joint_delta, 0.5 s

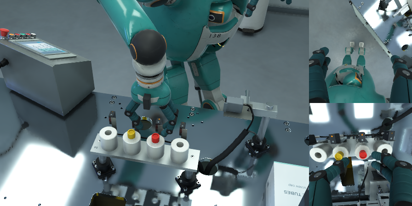R joints -22 131 27 67 -49 81 127, 483 -535 220, 2 3 -100, 70 71 4, 46, tips 0 -32 145, 12 31 146, -12 31 146. L joints 142 35 -70 88 -57 101 0, 367 -63 355, 0 0 -100, 0 -100 0, 126, tips 0 75 145, 12 -74 147, -12 -74 147. Torso joints 421. Camera 1013 -878 898, -61 40 -69, 54 84 1

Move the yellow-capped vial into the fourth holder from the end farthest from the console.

R592420465524430543490501t500500500i500500500m500500500
